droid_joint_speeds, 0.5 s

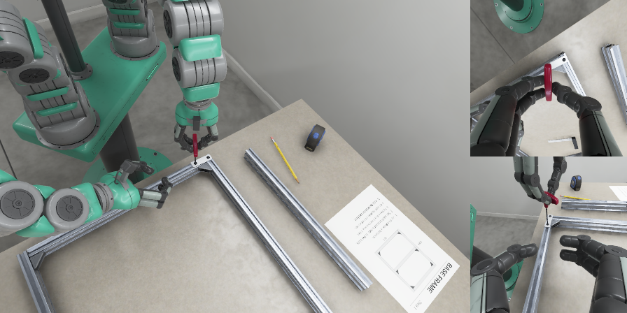R joints 46 6 19 28 16 25 -34, 435 -353 119, 37 78 -50, 90 -43 0, 30, tips 0 -24 129, 12 23 131, -12 23 130. L joints -68 12 15 12 -21 31 -111, 484 -250 141, -1 -5 -100, 94 34 -2, 4, tips 0 11 145, 12 -11 145, -12 -10 146. Camera 652 -673 786, -9 55 -83, 94 31 11

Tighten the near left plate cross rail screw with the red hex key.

[0.00, 0.00, 0.00, 0.00, 0.00, 0.00, 0.00, 0.76, 0.000, 0.000, 0.000, 0.000, 0.000, 0.000, 0.000, 0.000, 0.000, 0.01, 0.02, -0.01, -0.02, 0.05, 0.03, -1.23, 1.00, 0.000, 0.000, 0.000, 0.000, -0.001, 0.002, 0.000, 0.000, 0.000]
